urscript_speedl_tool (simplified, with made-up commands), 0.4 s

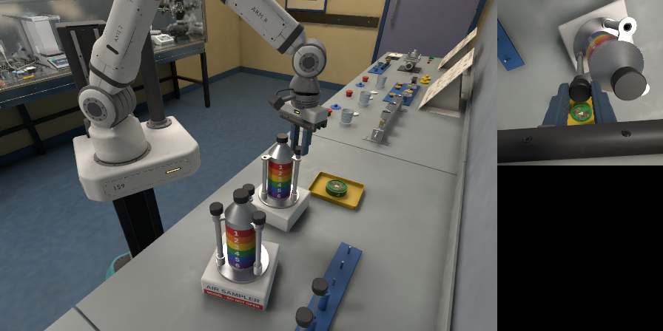R 130 373 635, 0 100 0, -63 0 78, 25. Base. Camera 613, 0 56 83, 100 0 0

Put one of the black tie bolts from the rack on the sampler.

speedl(in_tool([0.002, 0.000, 0.000, 0.00, 0.00, 1.44]), a=5)
rq_move(209)
set_base([0.000, 0.000, 0.000])
